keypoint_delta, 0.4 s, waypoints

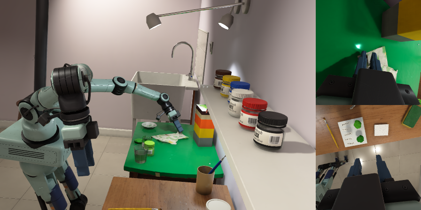R -159 382 679, 18 98 -1, -4 0 -100, 39. L 183 673 1704, 53 73 -43, -1 -50 -87, 13. Camera 668, 2 29 96, 100 -6 0

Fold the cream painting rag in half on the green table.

R500500500 L493472498496504502495507511
